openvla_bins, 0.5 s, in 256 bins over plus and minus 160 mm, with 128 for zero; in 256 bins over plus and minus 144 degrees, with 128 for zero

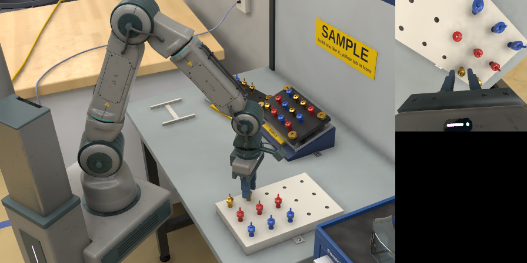R 135 153 1409, 7 83 56, -43 53 -73, 29. Base. Camera 1782, -7 -83 -55

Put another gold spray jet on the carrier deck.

129 135 133 128 128 128 68 128 128 128
